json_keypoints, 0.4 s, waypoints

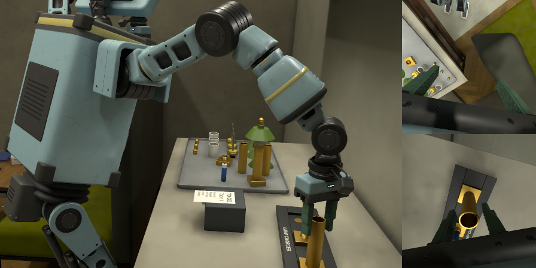R 200 -752 948, 0 -1 -100, -97 26 0, 49. L 353 249 1213, 0 0 -100, 0 100 0, 110. Base. Camera -516 -1195 1382, 62 73 -28, 77 -64 4
{"right": {"points": [200.7, -750.5, 1068.4, 233.6, -760.5, 948.4, 167.2, -742.8, 948.5]}, "left": {"points": [353.3, 248.9, 1332.8, 353.4, 313.9, 1212.8, 353.4, 183.9, 1212.8]}, "base": [0.0, 0.0, 0.000]}

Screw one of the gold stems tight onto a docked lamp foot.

{"right": {"points": [200.3, -750.5, 1068.3, 230.3, -759.7, 948.3, 169.6, -743.6, 948.3]}, "left": {"points": [353.5, 249.0, 1332.5, 353.5, 314.0, 1212.5, 353.6, 184.0, 1212.5]}}
